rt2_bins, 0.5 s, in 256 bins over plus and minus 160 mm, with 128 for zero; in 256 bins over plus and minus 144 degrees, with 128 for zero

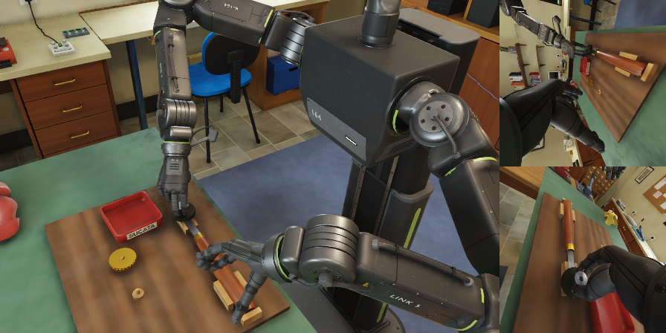R 452 -101 60, -1 -1 -100, 55 84 -1, 20, tips 13 24 104, 20 57 105, 5 57 105, -8 35 47, -18 35 43. L 515 218 178, 64 -6 -76, 9 100 0, 81, tips 13 10 103, 18 -89 104, 3 -90 105, -11 -90 102, -24 -88 86. Base. Camera 684 566 723, -41 -67 -62, -86 51 1

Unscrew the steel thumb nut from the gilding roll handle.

0 129 129 128 128 128 158 239 128 128 128 128 128 128 128 128 128 128 128 128 128 128 128 128 128 128 128 128 128 0 128 128 128 128 128 128 128 128 128 128 128 128 128 128 128 128 128 128
